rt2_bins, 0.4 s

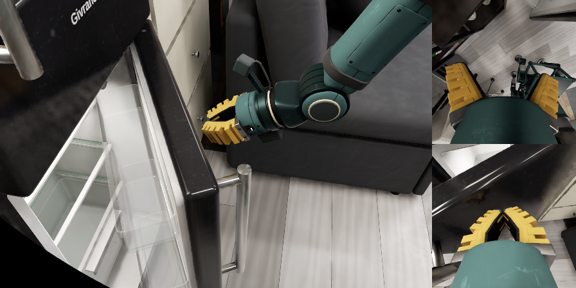R 680 56 792, 61 61 -50, 71 -71 0, 0. L 424 395 776, 0 0 -100, 0 -100 0, 87. Camera 277 298 1253, 58 -35 -73, -54 -84 -2

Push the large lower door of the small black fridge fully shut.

0 131 141 128 128 128 125 255 128 128 128 128 128 128 1
